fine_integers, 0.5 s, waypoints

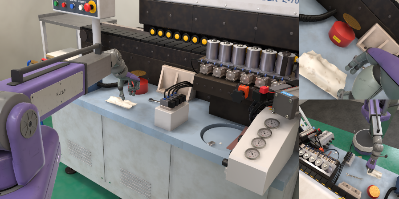R 356 731 92, 1 1 -100, 68 73 1, 44, tips 15 18 122, 23 77 123, 6 77 123, -9 31 78, -18 33 70. Camera 297 -590 669, 11 90 -41, 99 -11 2
35633,73119,9171,11483,29173,158,4393,1510,1800,12200,2345,7668,12313,621,7717,12268,-868,3123,7845,-1846,3259,7014

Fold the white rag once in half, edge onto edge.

35946,76295,7916,11416,29366,-525,3316,1515,2317,12203,2344,6879,12316,620,7095,12269,-872,3118,7820,-1834,3266,7049
